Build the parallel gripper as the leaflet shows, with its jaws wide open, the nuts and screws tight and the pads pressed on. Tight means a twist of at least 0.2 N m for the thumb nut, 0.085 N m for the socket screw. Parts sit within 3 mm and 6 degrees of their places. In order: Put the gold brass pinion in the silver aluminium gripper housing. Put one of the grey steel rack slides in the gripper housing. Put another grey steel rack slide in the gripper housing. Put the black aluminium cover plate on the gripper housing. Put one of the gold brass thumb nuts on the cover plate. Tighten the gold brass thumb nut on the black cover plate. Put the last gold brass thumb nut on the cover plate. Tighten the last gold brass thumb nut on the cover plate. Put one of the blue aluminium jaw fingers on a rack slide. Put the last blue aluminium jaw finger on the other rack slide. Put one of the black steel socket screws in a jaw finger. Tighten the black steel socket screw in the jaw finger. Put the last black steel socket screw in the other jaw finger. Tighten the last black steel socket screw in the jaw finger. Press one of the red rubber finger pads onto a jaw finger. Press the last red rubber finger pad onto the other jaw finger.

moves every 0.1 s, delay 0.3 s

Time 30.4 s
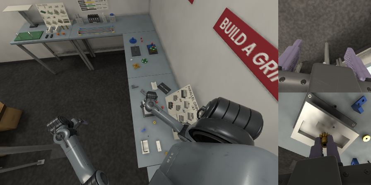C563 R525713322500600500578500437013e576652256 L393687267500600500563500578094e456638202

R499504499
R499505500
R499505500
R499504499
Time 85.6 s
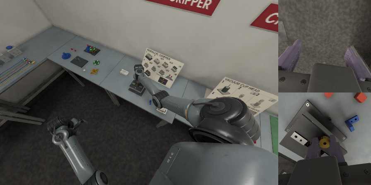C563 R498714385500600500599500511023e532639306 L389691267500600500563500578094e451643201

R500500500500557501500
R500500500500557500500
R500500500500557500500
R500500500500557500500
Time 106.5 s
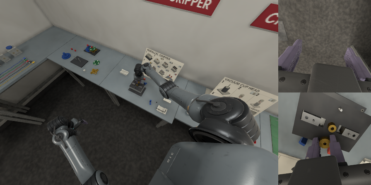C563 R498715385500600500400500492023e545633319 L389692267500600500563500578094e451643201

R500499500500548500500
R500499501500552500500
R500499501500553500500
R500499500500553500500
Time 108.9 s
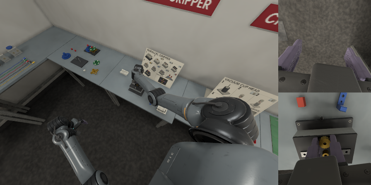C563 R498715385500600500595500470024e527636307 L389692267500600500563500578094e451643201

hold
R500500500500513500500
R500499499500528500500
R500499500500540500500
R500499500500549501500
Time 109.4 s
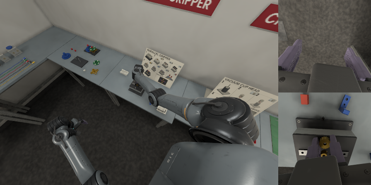C563 R498715385500600500596500473024e527635307 L389692267500600500563500578094e451643201

R500499501500553501500
R500500500500552500500
R500500500500544500500
R499499500500534500500
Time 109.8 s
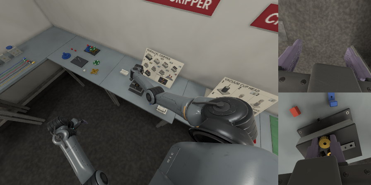C563 R498715385500600500560500420025e522630310 L389692267500600500563500578094e451643201

R499499500500520499500
hold
hold
hold
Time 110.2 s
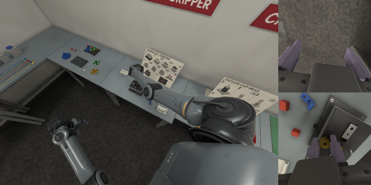C563 R498715385500600500505500400024e519625313 L389692267500600500563500578094e451643201

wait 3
R500498501
hold
hold
R500498501500500501510
R500498501500500500505
hold
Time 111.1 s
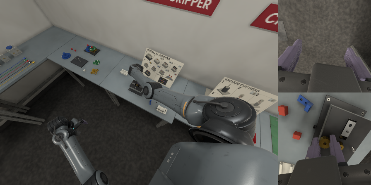C563 R498715385500600500502500400024e519625313 L389692267500600500563500578094e451643201

hold
R500498500
R502490498500499500500
R507480496500497500500
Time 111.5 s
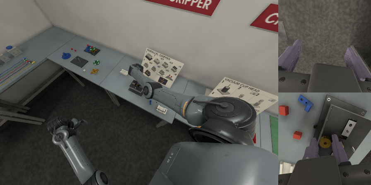C563 R498715385500600500502500400033e519625313 L389692267500600500563500578094e451643201

R525485489500492500500
R543497481500487500515
R552506476499485500500e538541475
R553508477499484500500e555542475
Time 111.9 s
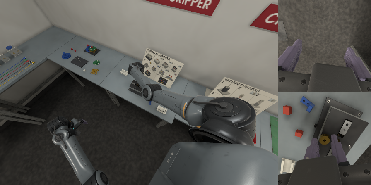C563 R503709383500600501508501400029e519629309 L389692267500600500563500578094e451643201

R553510477500484500500e564538471
R553511476499484500500e562532466
R553511475499484500500e550524465
R553509477500484500500e536516466
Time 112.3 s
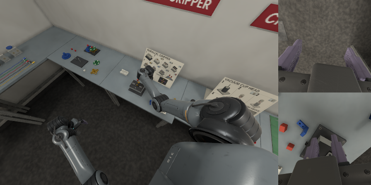C563 R525711374500600501531501405036e541647297 L389692267500600500563500578094e451643201

R552509477500483500500e525511467
R552509477500484500500e518508468
R552509477500484500500
R552510478500484500500
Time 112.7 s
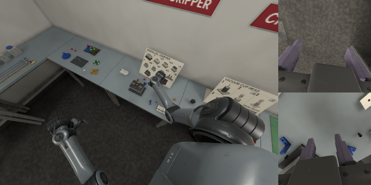C563 R551716362500600500556500417044e558655282 L389691267500600500563500578094e451643201

R552511478500484499500
R550513478500485499500
R549517479500486500500
R545520480500486500500
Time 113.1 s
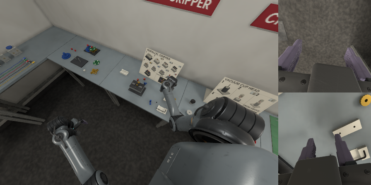C563 R574720352500600500575500434044e561657269 L389692267500600500563500578094e451643201

R534517484500489499500
R523511490500493499500
R512505496500497500500
R503501499500499500500
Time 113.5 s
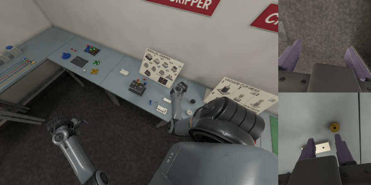C563 R591727344499600500585500447044e557657265 L389692267500600500563500578094e451643201

hold
hold
hold
hold
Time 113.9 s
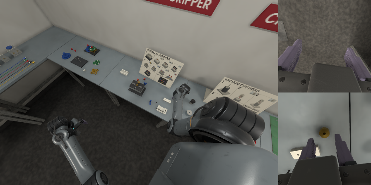C563 R594728343500600500587500450044e557657265 L389692267500600500563500578094e451643201

hold
R501501500
hold
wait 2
R501508504
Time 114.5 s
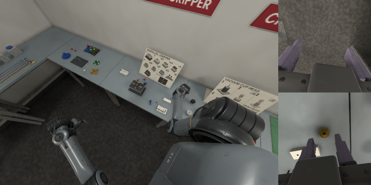C563 R594729343500600500587500450044e557657266 L389692267500600500563500578094e451643201

R503516507
R503517506
R502514502
R500509500
R499503500
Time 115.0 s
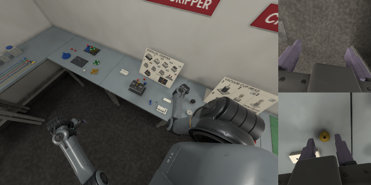C563 R595733345500600500587500450044e556657270 L389692267500600500563500578094e451643201

hold
R500500499500500500460
R500500499500500500460
R500500500500500500460
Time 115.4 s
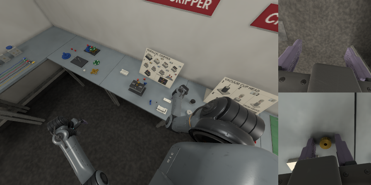C563 R595736346500600500587500450044e555657271 L389692267500600500563500578094e451643201

hold
R500500500500500500463
hold
hold
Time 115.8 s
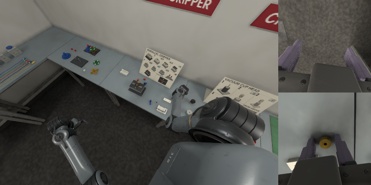C563 R595736345500600500587500450024e555657271 L389692267500600500563500578094e451643201

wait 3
R493489502500491500500
R482477505500480500500
R468471507500466500500
R457470510500454500500
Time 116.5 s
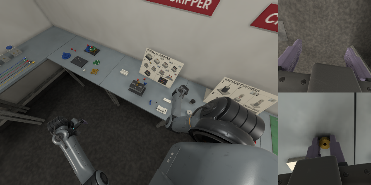C563 R594736345500600500588500452024e555657269 L389692267500600500563500578094e451643201

R451475511500448500500
R451480512500447501500
R451486512500446501500
R451490512500446500500
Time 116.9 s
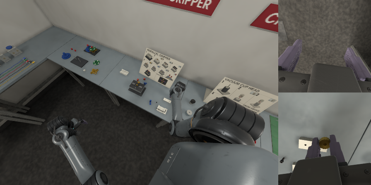C563 R579723349501600500600499507024e561658262 L389692267500600500563500578094e451643201

R451492512500447500500
R451493512500447501500
R450493513500447501500
R450493512500447501500
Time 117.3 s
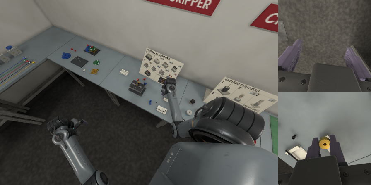C563 R555717354501600500555500584024e562657265 L389692267500600500563500578094e451643201

R452492512500447501500
R452493512500447501500
R451493512500447500500
R451492512500447500500
